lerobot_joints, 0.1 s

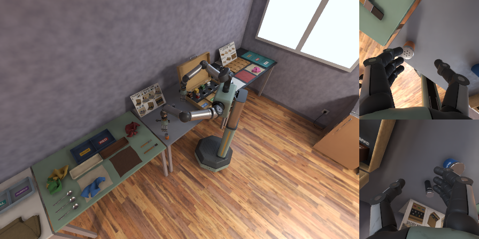R joints 113 20 -114 95 -72 19 60, 544 -90 185, 0 0 -100, -26 97 0, 61, tips 0 -40 145, 23 39 147, 0 39 147, -23 39 147. L joints 119 50 -133 90 -70 18 -129, 558 399 154, 0 -1 -100, 25 -97 1, 67, tips 0 43 145, 23 -42 147, 0 -42 147, -23 -42 147. Torso joints 734. Base. Camera -45 1375 1618, 26 -59 -76, -92 -39 -1
{"right_j1.pos": 112.6, "right_j2.pos": 19.8, "right_j3.pos": -114.3, "right_j4.pos": 95.5, "right_j5.pos": -71.6, "right_j6.pos": 19.5, "right_j7.pos": 59.6, "right_grip.pos": 49, "right_thumb_x.pos": 0.0, "right_thumb_y.pos": -40.4, "right_thumb_z.pos": 145.0, "right_index_x.pos": 23.0, "right_index_y.pos": 38.9, "right_index_z.pos": 146.9, "right_middle_x.pos": 0.0, "right_middle_y.pos": 38.8, "right_middle_z.pos": 146.8, "right_ring_x.pos": -23.0, "right_ring_y.pos": 38.8, "right_ring_z.pos": 147.0, "left_j1.pos": 118.8, "left_j2.pos": 50.0, "left_j3.pos": -132.8, "left_j4.pos": 90.0, "left_j5.pos": -69.7, "left_j6.pos": 18.1, "left_j7.pos": -128.7, "left_grip.pos": 53, "left_thumb_x.pos": 0.0, "left_thumb_y.pos": 43.4, "left_thumb_z.pos": 145.1, "left_index_x.pos": 23.0, "left_index_y.pos": -41.6, "left_index_z.pos": 146.6, "left_middle_x.pos": 0.0, "left_middle_y.pos": -41.6, "left_middle_z.pos": 146.7, "left_ring_x.pos": -23.0, "left_ring_y.pos": -41.6, "left_ring_z.pos": 146.7, "t1.pos": 733.5, "forward.pos": 0.0, "left.pos": 0.0, "turn_left.pos": 0.0}

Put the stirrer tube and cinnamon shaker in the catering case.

{"right_j1.pos": 112.5, "right_j2.pos": 20.0, "right_j3.pos": -114.4, "right_j4.pos": 95.5, "right_j5.pos": -71.5, "right_j6.pos": 19.4, "right_j7.pos": 59.5, "right_grip.pos": 49, "right_thumb_x.pos": 0.0, "right_thumb_y.pos": -40.0, "right_thumb_z.pos": 145.0, "right_index_x.pos": 23.0, "right_index_y.pos": 38.6, "right_index_z.pos": 146.9, "right_middle_x.pos": 0.0, "right_middle_y.pos": 38.4, "right_middle_z.pos": 146.8, "right_ring_x.pos": -23.0, "right_ring_y.pos": 38.7, "right_ring_z.pos": 146.9, "left_j1.pos": 118.8, "left_j2.pos": 49.7, "left_j3.pos": -132.8, "left_j4.pos": 90.0, "left_j5.pos": -69.8, "left_j6.pos": 18.1, "left_j7.pos": -128.6, "left_grip.pos": 54, "left_thumb_x.pos": 0.0, "left_thumb_y.pos": 43.3, "left_thumb_z.pos": 145.1, "left_index_x.pos": 23.0, "left_index_y.pos": -41.8, "left_index_z.pos": 146.6, "left_middle_x.pos": 0.0, "left_middle_y.pos": -42.0, "left_middle_z.pos": 146.7, "left_ring_x.pos": -23.0, "left_ring_y.pos": -41.7, "left_ring_z.pos": 146.7, "t1.pos": 733.5, "forward.pos": 0.0, "left.pos": 0.0, "turn_left.pos": 2.9}
